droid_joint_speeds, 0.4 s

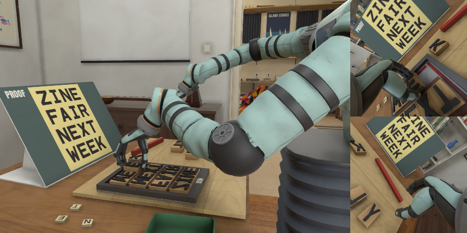R joints 74 73 -80 98 72 -49 63, 576 -290 122, -1 0 -100, 99 14 -1, 50, tips 13 8 104, 17 71 105, 3 71 105. L joints 49 20 -40 86 41 -95 80, 577 72 53, 0 1 -100, -100 -2 0, 41, tips 13 -12 105, 18 -65 105, 4 -65 105. Torso joints 237. Base. Camera 261 720 313, 28 -94 -17, -96 -29 0

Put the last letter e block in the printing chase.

[0.00, 0.00, 0.00, 0.00, 0.00, 0.00, 0.00, 0.37, 0.000, 0.000, 0.000, 0.000, 0.000, 0.000, 0.000, 0.000, 0.000, 0.00, 0.00, 0.00, 0.00, 0.00, 0.00, 0.00, 0.40, 0.000, 0.010, 0.000, 0.000, -0.013, 0.000, 0.000, -0.010, 0.001, 0.000, 0.000, 0.000, 0.000]
